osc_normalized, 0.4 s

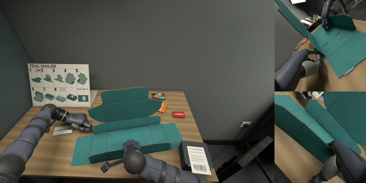R 397 45 879, -1 -7 -100, 96 27 -3, 96, tips 15 -13 123, 21 106 124, 4 106 126, -13 107 122, -28 104 102. L 548 315 873, 2 -25 -97, -7 96 -26, 0, tips 32 -78 94, 29 -110 122, 5 -40 64, -10 -38 59, -22 -37 54. Base. Camera 132 1 1522, 77 2 -64, 3 -100 0

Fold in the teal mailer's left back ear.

[0.000, 0.000, 0.000, 0.000, 0.000, 0.000, -1.00, 0.000, 0.000, 0.000, 0.000, 0.000, 0.000, 0.000, 0.000, 0.000, 0.000, 0.000, 0.000, 0.000, 0.000, 0.000, -0.135, -0.046, 0.017, 0.008, 0.003, 0.050, 1.00, 0.000, 0.000, 0.000, -0.001, -0.005, -0.006, 0.000, 0.000, 0.000, 0.000, 0.000, 0.000, 0.000, 0.000, 0.000, 0.000, 0.000, 0.000]
